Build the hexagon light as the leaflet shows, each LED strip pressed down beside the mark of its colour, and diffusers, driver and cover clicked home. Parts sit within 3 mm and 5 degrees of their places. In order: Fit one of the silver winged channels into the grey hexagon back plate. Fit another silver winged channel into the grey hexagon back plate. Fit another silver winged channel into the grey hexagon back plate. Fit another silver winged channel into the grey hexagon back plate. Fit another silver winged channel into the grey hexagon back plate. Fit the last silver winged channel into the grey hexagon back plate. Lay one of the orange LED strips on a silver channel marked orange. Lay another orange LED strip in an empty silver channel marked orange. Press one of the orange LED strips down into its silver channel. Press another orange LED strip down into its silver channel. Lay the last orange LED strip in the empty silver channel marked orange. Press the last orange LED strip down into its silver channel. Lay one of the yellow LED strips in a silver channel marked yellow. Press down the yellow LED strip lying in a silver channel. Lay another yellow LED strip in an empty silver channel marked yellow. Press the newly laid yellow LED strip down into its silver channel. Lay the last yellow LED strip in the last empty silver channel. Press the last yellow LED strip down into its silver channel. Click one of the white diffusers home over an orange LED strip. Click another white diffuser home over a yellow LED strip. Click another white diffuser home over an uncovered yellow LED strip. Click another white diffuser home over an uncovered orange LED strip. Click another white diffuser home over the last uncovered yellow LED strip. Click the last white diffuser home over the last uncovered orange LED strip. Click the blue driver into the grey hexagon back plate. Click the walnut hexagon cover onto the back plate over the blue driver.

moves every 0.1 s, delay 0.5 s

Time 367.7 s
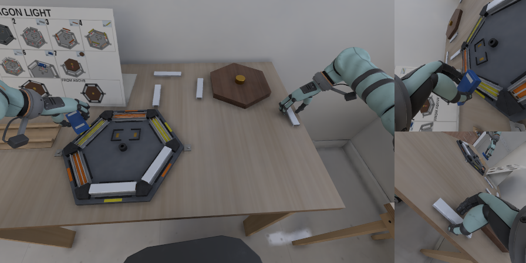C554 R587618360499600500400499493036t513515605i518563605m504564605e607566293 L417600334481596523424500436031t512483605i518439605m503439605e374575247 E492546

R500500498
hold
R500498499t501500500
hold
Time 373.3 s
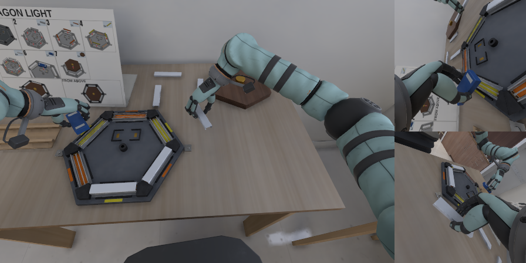C554 R503604345494600501409495459021t513523604i518556605m504557605e581568308 L417601334481596523424500436031t512483604i518439605m503439605e375575247 E492546

R478503493501497501500
R483504495
R487505496500499501500
R492505496
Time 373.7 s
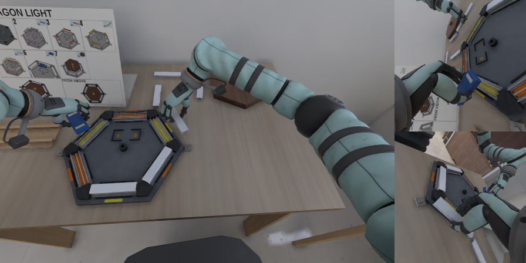C554 R485606342494600501412495452021t513523604i518556605m504557605e566569311 L417601334481596523424500436031t512483604i518439605m503439605e375575247 E492546

R497504497501499500500
R500502498
hold
R501499499
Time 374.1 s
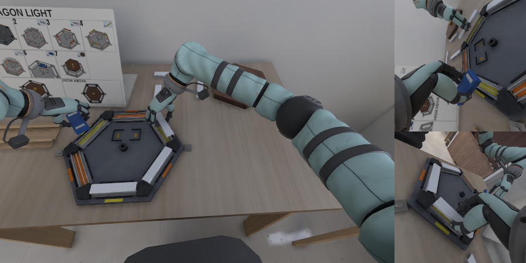C554 R475608340493600501414495449021t513523604i518556605m504556604e556570311 L417601334481596523424500436031t512483604i518439605m503439605e375575247 E492546

hold
hold
hold
hold
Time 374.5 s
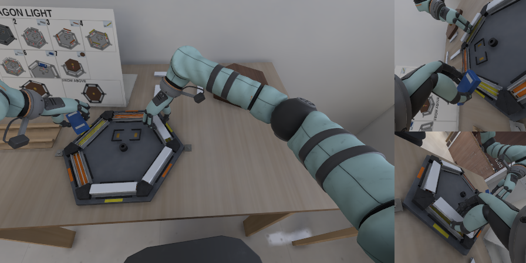C554 R473610339493600502415495448021t513523604i518556605m504556604e553571311 L417601334481596523424500436031t512483604i518439605m503439605e375575247 E492546

R502498499
R503498499
hold
Lt503486498
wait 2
R501499498
R501500498500500499500
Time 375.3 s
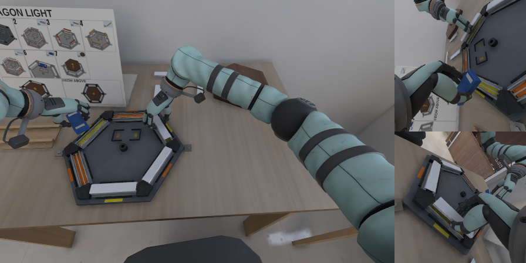C554 R474610339493600502415495448021t513523604i518556605m504556604e553571311 L417601334481596523424500436031t512483604i518439605m503439605e375575247 E492546

R501501499500499498500 Lt500486497
R501501499501499497500
R501501499
R501501498
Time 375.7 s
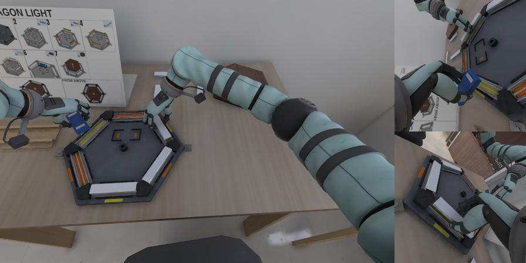C554 R474610339493600502415495448021t513523604i518556605m504556604e553571311 L417601334481596523424500436031t514483605i518439605m503439605e375575247 E492546

hold
R502500499
R502499498
hold
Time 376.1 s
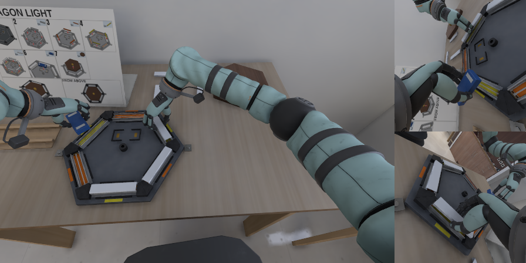C554 R474611339496600502415498447021t513523604i518556605m504556604e552571311 L417601334481596523424500436031t513483605i518439605m503439605e375575247 E492546

R502499498499500499500
R502500499498500499500
R501500499
R501500499499499499500
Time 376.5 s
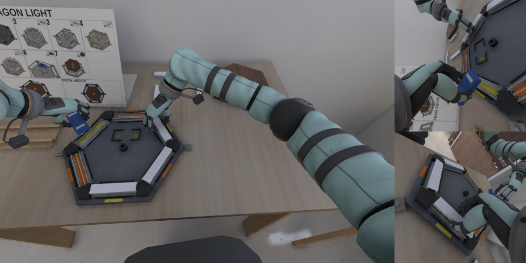C554 R474612339496600503415498447021t513523604i518556605m504556604e552571310 L417601334481596523424500436031t513483605i518439605m503439605e375575247 E492546

R501500499498500499500
R501499499498500499500
R501499499
R501500499499500499500
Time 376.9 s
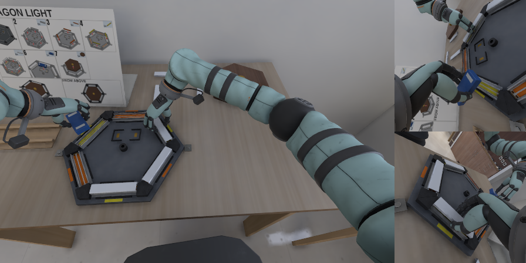C554 R474613339497600501415498447021t513523604i518556605m504556604e552571310 L417601334481596523424500436031t513483605i518439605m503439605e375575247 E492546

R501500499
R501500499 Lt499486497
hold
R501500499
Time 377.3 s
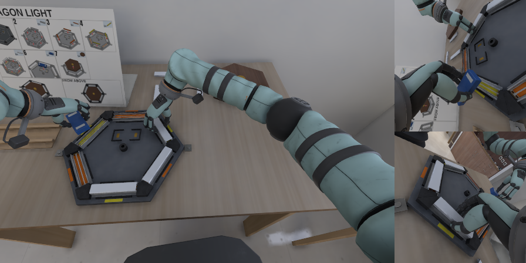C554 R474613339499600498415498447021t513523604i518556605m504556604e550571310 L417601334481596523424500436031t513483605i518439605m503439605e375575247 E492546

hold
hold
Rt500507499i499496499
R502500499t501513497i499492498m500496499
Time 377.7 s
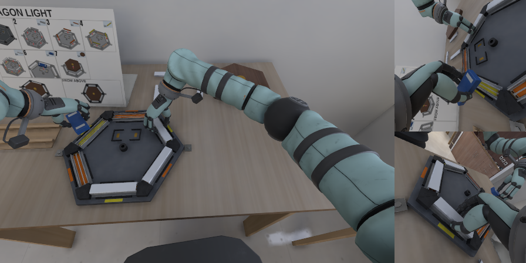C554 R474614339500600497415498447021t513523604i518556605m504556604e549570310 L417601334481596523424500436031t513483605i518439605m503439605e375575247 E492546

R502501499t501517495i499489497m500494498
hold
R501501499i500489497
R501502499
R501502499 Lt502486497
R501503499
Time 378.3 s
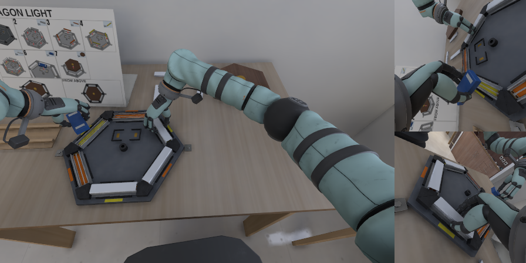C554 R474614339500600497415498447020t513523604i517556605m504556604e549571310 L417601334481596523424500436031t512483605i518439605m503439605e375575247 E492546

hold
hold
R501499499
hold
hold
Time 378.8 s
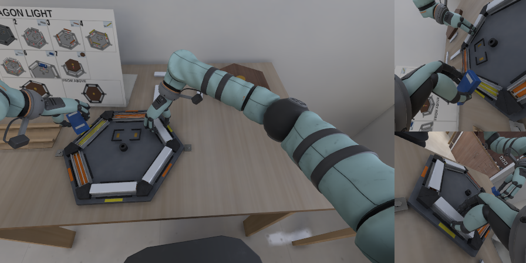C554 R474615339500600498415498447019t513524604i517555605m503556604e549571310 L417601334481596523424500436031t512483605i518439605m503439605e375575247 E492546

hold
hold
hold
Rt501508498i500495499m500497499
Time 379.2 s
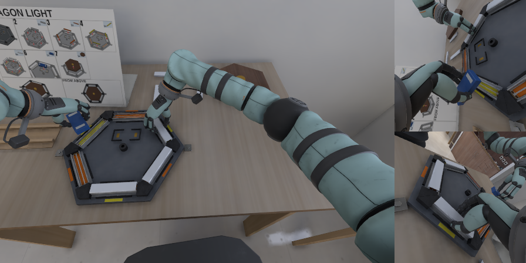C554 R474614339500600498415498447019t513524604i517555605m503556604e549571310 L417601334481596523424500436031t512483605i518439605m503439605e375575247 E492546

Rt500501500i500499500m500499500
Rt500499500i500501500m500501500
Rt500499500i500502500m500502500
Rt500498500i500502500m500503500
Rt500497500i500503500m500503500
Rt500492500i500506500m500506500
Rt500491500m500505501
Rt500491500i500504500
Rt500496500
R501497499t500500501
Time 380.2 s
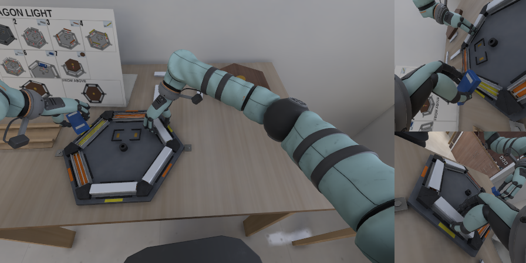C554 R474614339500600498415498447024t513522604i518558605m503558604e549571310 L417601334481596523424500436031t512483605i518439605m503439605e375575247 E492546

R502496499
Rt500502500
hold
R501498499
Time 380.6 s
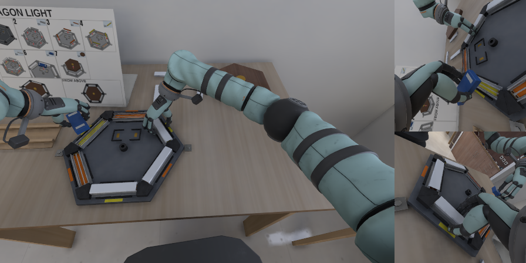C554 R474615339500600497415498447038t513513604i518563605m503563605e549571310 L417601334481596523424500436031t512483605i518439605m503439605e375575247 E492546

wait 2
R501495499
R502490499500501500500
R505484500500502500500
R510478501500504500500t500499500i500501500m500501500
R518475502500508500500
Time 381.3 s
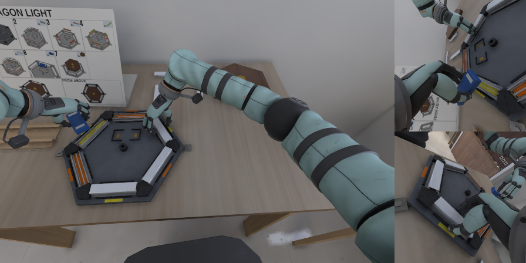C554 R474614339500600497415498447036t513515604i518564605m503564605e549571310 L417601334481596523424500436031t512483605i518439605m503439605e375575247 E492546

R526475503500512500500i500501500m500501500
R529480504500514500500m500501500
R530485505500514500500t500499500i500501500
R530488506500514500500
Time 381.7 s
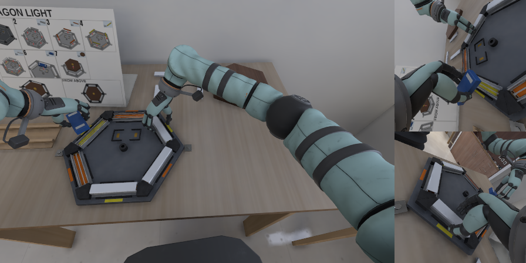C554 R475610339500600497415499448036t513515604i518564605m503564605e551569311 L417601334481596523423500436031t512483605i518439605m503439605e375575247 E492546

R529491506500514500500i500501500m500501500
R530493506500514500500
R530494507500514500500t500499500i500501500
R528496506500514500500
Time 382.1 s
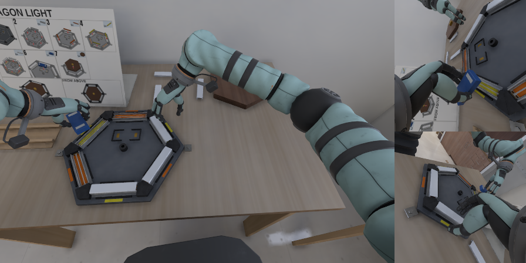C554 R484601341500600498407499463038t513514604i518564605m503565605e564566312 L417601334481596523423500436031t512483605i518439605m503439605e375575247 E492546

R526497504500512500500m500501500
R522498504500510500500
R517498504500509500500
R513499502500507499500
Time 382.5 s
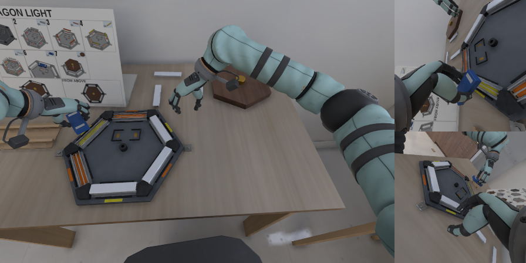C554 R497597344499600499401499485040t513513604i518565605m503566605e579564310 L417601334481596523423500436031t512483605i518439605m503439605e375575247 E492546

R510498501500505499500
R508498501500503500500
R505498500500502500500
hold
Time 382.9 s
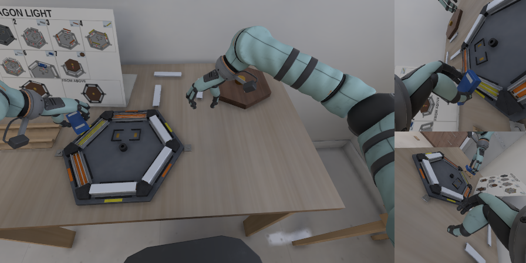C554 R508596347499600500400499504041t513513604i518566605m503566605e590563306 L417601334481596523423500436031t512483605i518439605m503439605e375575247 E492546

R502499499500501500500
R501499499
hold
hold
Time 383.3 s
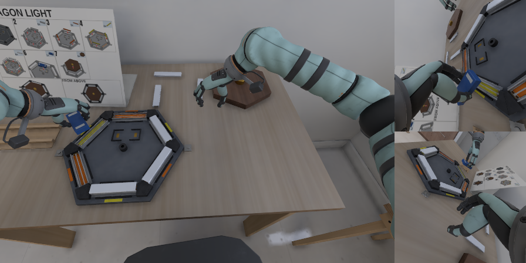C554 R513596348499600500401499512041t513513604i518566605m503567605e594562304 L417601334481596523423500436031t512483605i518439605m503439605e375575247 E492546

hold
hold
hold
hold
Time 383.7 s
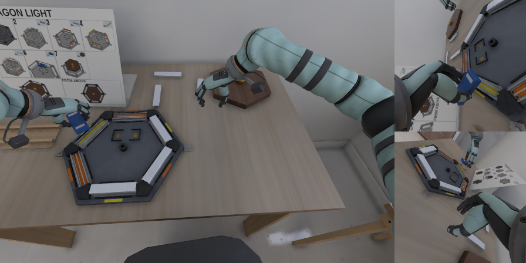C554 R514596348499600500401500514041t513513604i518566605m503567605e594562304 L417601334481596523424500436031t512483605i518439605m503439605e375575247 E492546

R500499499
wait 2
B500500501
B500500508
B500500521
B500501536
B500501549
B500501558
B500501565
B500501569
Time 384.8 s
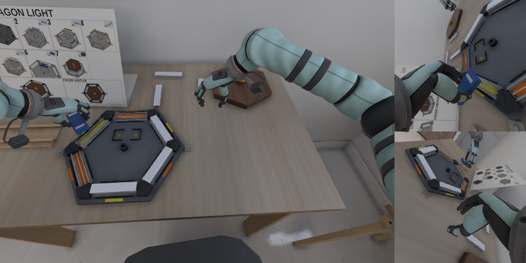C554 R513596348499600499401499514041t513513604i518566605m503567605e594562304 L417601334481596523424500436031t512483605i518439605m503439605e375575247 E492546

B500501569
B501500565
B501500558
B500501547
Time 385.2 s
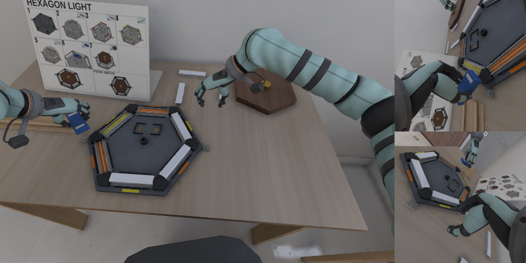C554 R513596348499600499401500514041t513513604i518566605m503567605e594562304 L417601334481596523424500436031t512483605i518439605m503439605e375575247 E492546

B500501534
B500500520
hold
hold
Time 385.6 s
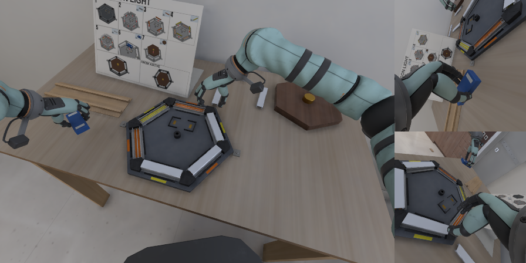C554 R513596348500600499401500514041t513513604i518566605m503567605e595562304 L417601334481596523423500436031t512483605i518439605m503439605e375575247 E492546

hold
hold
hold
R503499501500501500500
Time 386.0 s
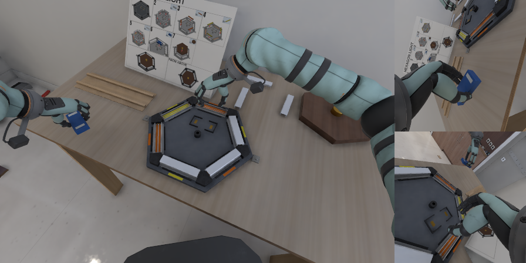C554 R514596348500600499401500514041t513513604i518566605m503567605e595562304 L417601334481596523423500436031t512483605i518439605m503439605e375575247 E492546

R507499505500502500500
R512500510500503500500
R516502516501504500500
R522503521501506500500
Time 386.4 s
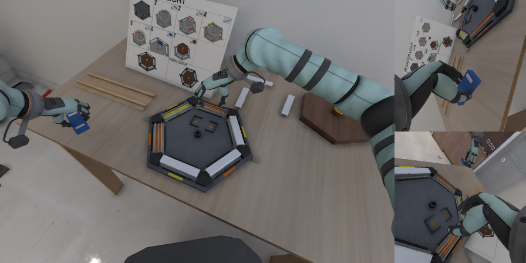C554 R513596348499600499401500514041t513513604i518566605m503567605e594562304 L417601334481596523424500436031t512483605i518439605m503439605e375575247 E492546

R527504524500507500500
R529506525500508500500
R529508525501508500500
R529510526501508500500
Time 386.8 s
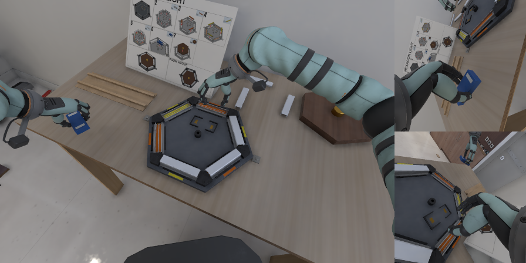C554 R516596351499600499401500517041t513513604i518566605m503567605e595562303 L417601334481596523423500436031t512483605i518439605m503439605e375575247 E492546

R528512526501508500500
R525514524501507499500
R522515521501506499500
R517515516501505500500
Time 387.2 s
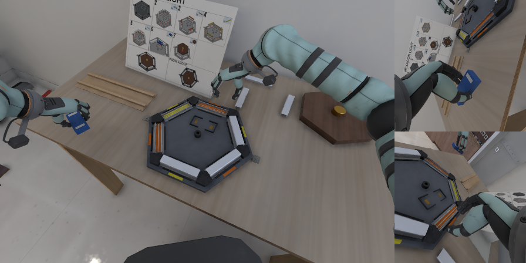C554 R527599361499600499404499527041t513513604i518566605m503567605e597563302 L417601334481596523424500436031t512483605i518439605m503439605e375575247 E492546

R512515511501504500500
R508513507
R505511503501502499500
R502508501
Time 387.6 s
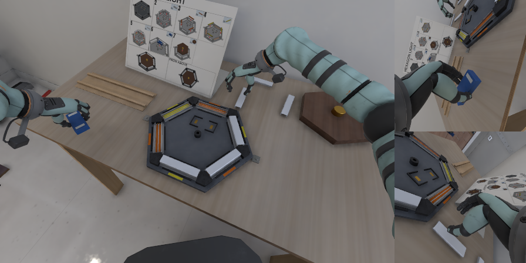C554 R540605373499600500407499538041t513513604i518566605m503567605e596565302 L417601334481596523424500436031t512483605i518439605m503439605e375575247 E492546

R501505500500500500500
R500502499
hold
hold
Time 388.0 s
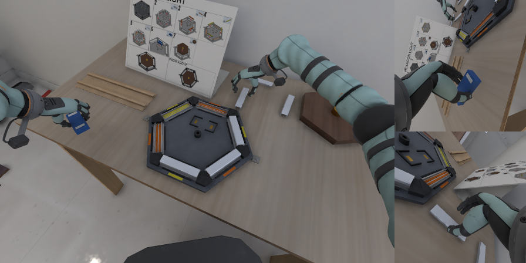C554 R546612379499600500410499543041t513513604i518566605m503567605e593568303 L417601334481596523424500436031t512483605i518439605m503439605e375575247 E492546

hold
hold
hold
R499498499
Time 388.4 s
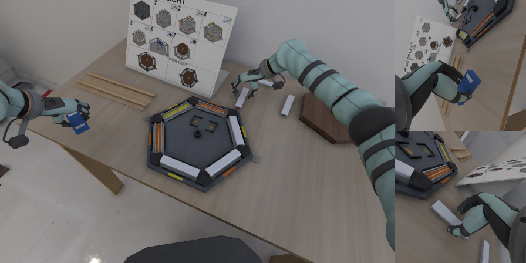C554 R546615380499600500410499544041t513513604i518566605m503567605e592569303 L417601334481596523424500436031t512483605i518439605m503439605e375575247 E492546

hold
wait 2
R501500498t500502500i500499500m500499500
R502502498t500508500i500495500m500497500
R502502499t500502500i500499500m500499500
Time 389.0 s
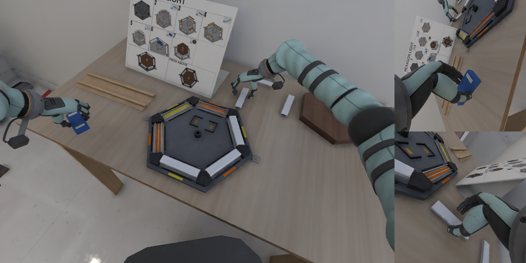C554 R546615380499600500410499544041t513513604i518566605m503567605e592569303 L417601334481596523424500436031t512483605i518439605m503439605e375575247 E492546

R502501499501500501500t500509499i500495499m500497499
R502501498t500498500i500501500m500499500
hold
R500500498i500502501
R500500499
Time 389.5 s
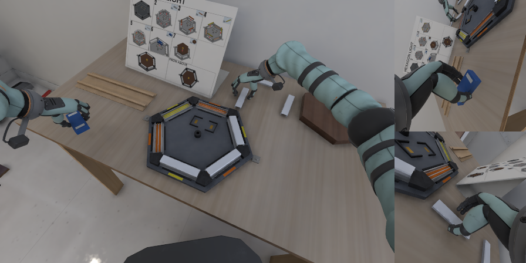C554 R546616379499600500410499544035t513516604i518563605m503565605e592569303 L417601334481596523424500436031t512483605i518439605m503439605e375575247 E492546

R500500499
R500500499
R501500499
R501500499
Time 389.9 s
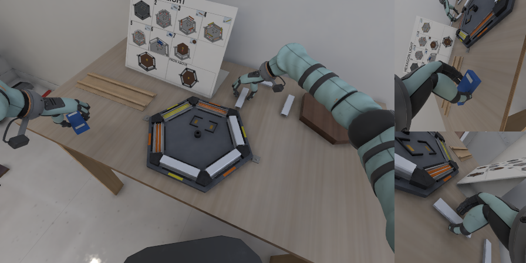C554 R547617379499600501410498544035t513516604i518564605m503564605e592570302 L417601334481596523424500436031t512483605i518439605m503439605e375575247 E492546

hold
hold
hold
Rt500505500i500494500m500495500
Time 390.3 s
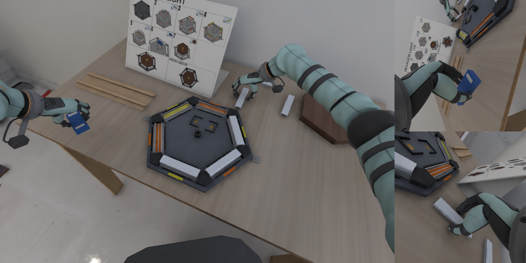C554 R547618379499600501410498543036t513515604i518564606m503564605e592571302 L417601334481596523424500436031t512483605i518439605m503439605e375575247 E492546

Rt500511500i500489500m500489500
Rt500503500i500498500m500499500
Rt500507499i500496499m500498499
Rt500499500m500496500
Ri500499500m500495500
Rm500498500
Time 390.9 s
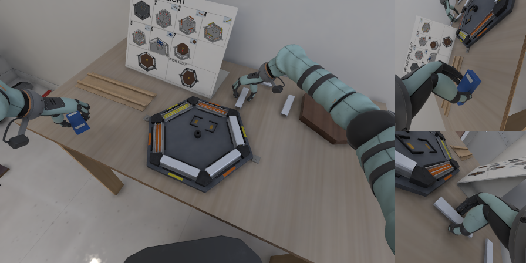C554 R547618380499600501410498543034t513516604i518563606m503563605e592571302 L417601334481596523424500436031t512483605i518439605m503439605e375575247 E492546

Rt500505499i500498499m500502499
Rt501509498i500496499m500501499
hold
Rt500506499m500498500
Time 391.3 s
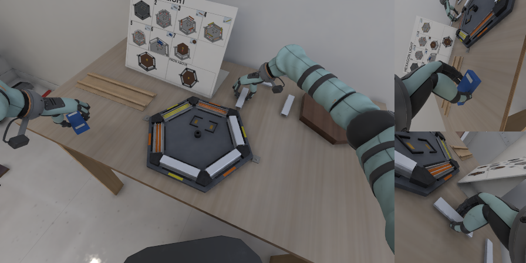C554 R547618380499600501410498543022t513522604i518557605m503558605e592571302 L417601334481596523424500436031t512483605i518439605m503439605e375575247 E492546

Ri500496499
hold
Ri500495499m500497499
Lt502485496m500504499
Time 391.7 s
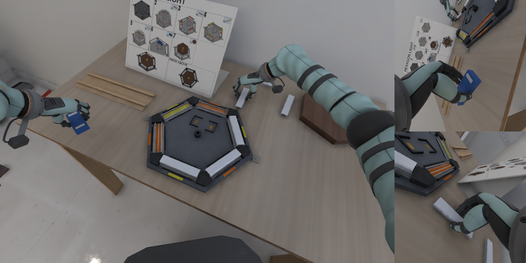C554 R547618380499600501410498543021t513523604i518556605m503557605e592571302 L417601334481596523424500436031t512483605i518439605m503439605e375575247 E492546

R500497498
R500494498
R499488498
R497481496500499500500
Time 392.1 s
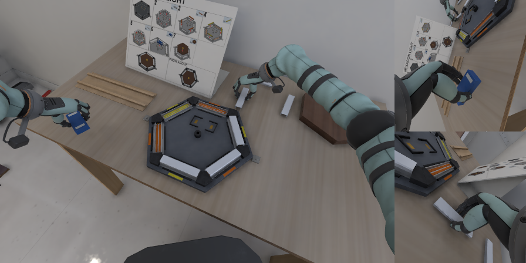C554 R547618380499600501410498543021t513523604i518556605m503557605e592571302 L417601334481596523424500436031t512483605i518439605m503439605e375575247 E492546

R491476492500498500500
R483472487500497500500
R476473483501495500500
R471479480501494500500
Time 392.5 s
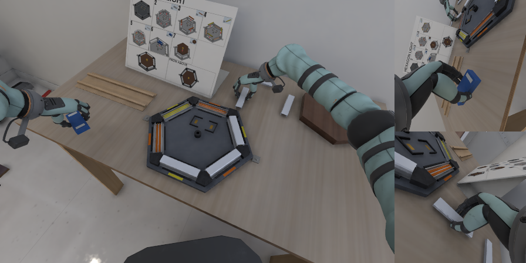C554 R547618379499600501410498544021t513523604i518556605m503556605e592570302 L417601334481596523424500436031t513482604i518439605m503439605e375575247 E492546

R467486477500493500500
R466492476500493500500
R466495476500493500500
R466497477500493500500e491499505
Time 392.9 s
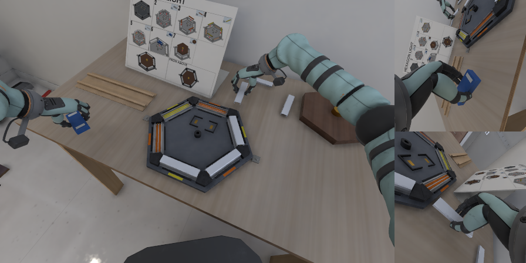C554 R542608376499600501409499541021t513523604i518555605m503556605e594567302 L417601334481596523423500436031t513482604i518439605m503439605e375575247 E492546

R467498477501493500500
R467498476501493500500
R466500476500493500500
R467502476500493500500
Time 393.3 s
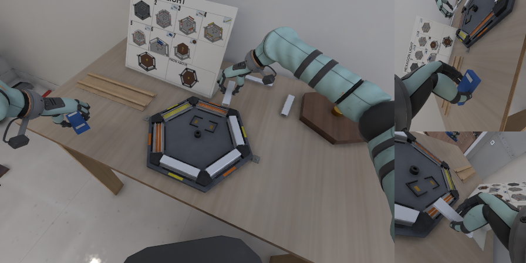C554 R528602367500600503405499532021t513523604i518555605m503556605e594565303 L417601334481596523424500436031t513482604i518439605m503439605e375575247 E492546

R466502476501493501500t501507499m501498500
R466501476501493501500
R466501476500493500500
R466503476500493500500 Lt501486497
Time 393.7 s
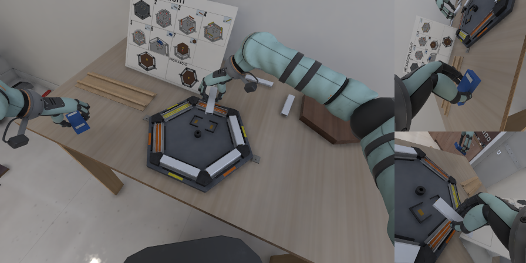C554 R513601357500600504402499521021t513523604i518555605m503556605e590565305 L417601334481596523424500436031t513482604i518439605m503439605e375575247 E492546

R467503477501493500500
R470504479501494500500
R474505482501495500500
R479505484501495500500
